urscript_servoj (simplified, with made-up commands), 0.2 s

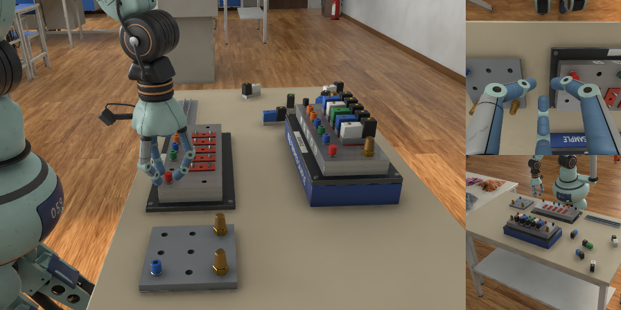R joints 20 9 132 7 32 -82, 308 -114 919, 0 1 -100, 55 84 1, 26, tips 0 -21 146, 18 11 146, -19 11 146. Torso joints 255. Base. Camera 381 -812 1294, 7 89 -44, 100 -9 -2
servoj([0.3462, 0.1509, 2.2964, 0.1199, 0.5557, -1.4336])
rq_move(209)
set_thumb([0.000, -0.021, 0.146])
set_index([0.018, 0.011, 0.146])
set_middle([-0.019, 0.011, 0.146])
set_torso([0.255])
set_base([0.000, 0.000, 0.0000])

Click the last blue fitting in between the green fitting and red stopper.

servoj([0.4809, 0.1947, 2.2401, 0.1306, 0.5757, -1.5743])
rq_move(208)
set_thumb([0.000, -0.020, 0.145])
set_index([0.017, 0.010, 0.146])
set_middle([-0.018, 0.010, 0.146])
